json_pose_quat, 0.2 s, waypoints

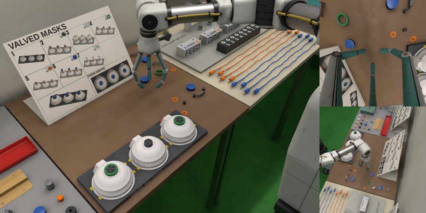R 654 -193 60, 0 1 -100, -75 66 1, 52, tips 0 -32 199, 29 16 200, -28 16 199. Base. Camera 11 396 719, 53 -53 -67, -71 -71 0
{"arm": {"position": [0.654, -0.193, 0.060], "rotation": [0.000, 0.414, -0.910, -0.004], "gripper": 0.052, "thumb": [0.000, -0.032, 0.199], "index": [0.029, 0.016, 0.200], "middle": [-0.028, 0.016, 0.199]}, "base": [0.000, 0.000, 0.000]}

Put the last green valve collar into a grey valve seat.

{"arm": {"position": [0.690, -0.253, 0.054], "rotation": [-0.001, 0.411, -0.911, 0.000], "gripper": 0.051}}
